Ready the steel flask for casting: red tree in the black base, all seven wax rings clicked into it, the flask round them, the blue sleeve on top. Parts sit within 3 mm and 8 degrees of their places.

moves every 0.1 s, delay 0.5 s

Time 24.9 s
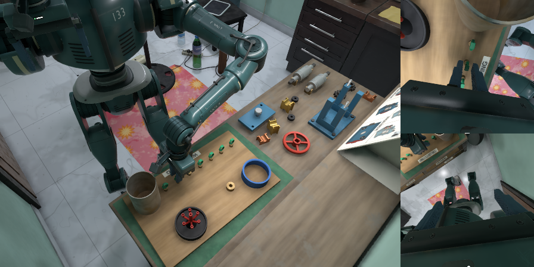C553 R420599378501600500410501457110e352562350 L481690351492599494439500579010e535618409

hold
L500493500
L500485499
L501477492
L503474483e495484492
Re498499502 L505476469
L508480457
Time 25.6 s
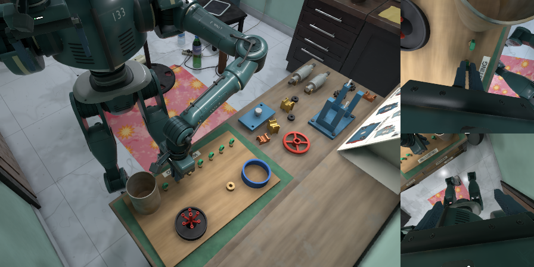C553 R420599378501600500410501457110e352562350 L481690351492599494439500579008e535618409

L508482452
L508486455
L507487461
L505491468
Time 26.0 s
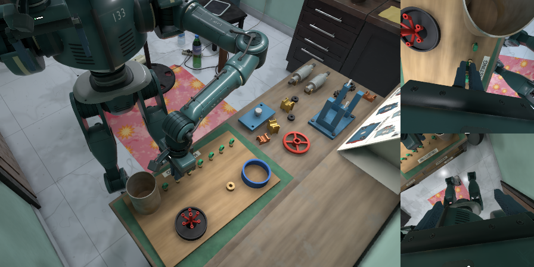C553 R420599378501600500410501457110e352563350 L482679344492599494439500579008e533612406

L503500479
L502509487
L502511494
L501509498
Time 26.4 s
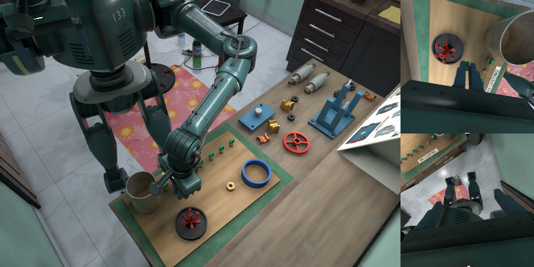C553 R420599378501600500410501457110e352562350 L486672325491599494439499579008e523611396

L500505499
hold
hold
hold
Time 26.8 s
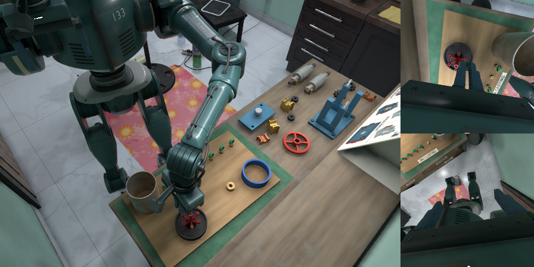C553 R420599378501600500410501457110e352562350 L487674318491599494439499579008e518612393

L499501500
L499502500
L499503500
L500504500
L500505500
L500506500
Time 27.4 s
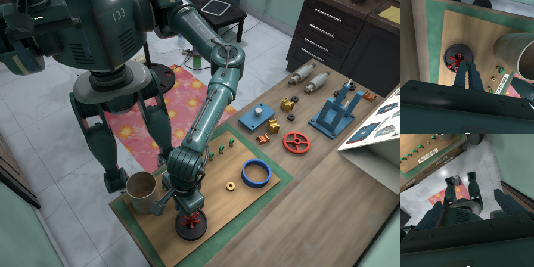C553 R420599378501600500410501457110e352562350 L487676318492599494439500579008e517613392

L500507500
L501506500
L501505500
L501505500
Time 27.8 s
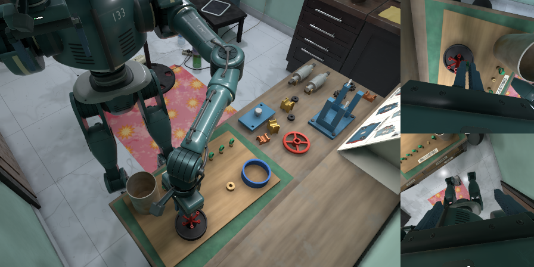C553 R420599378501600500410501457110e352562350 L486677318492599494439500579008e517614392

L501503500
L501500500
L501497500
L501495499
